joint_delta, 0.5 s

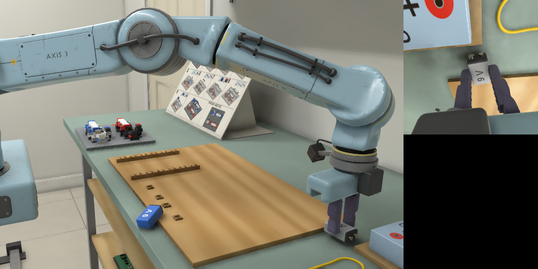R joints 36 73 -10 37 -13 83 16, 616 -453 31, 0 0 -100, -99 -12 0, 25. Torso joints 527. Base. Camera 154 -877 333, 42 87 -27, 90 -44 0

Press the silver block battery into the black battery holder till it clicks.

R468363527718508395438475 B500500500
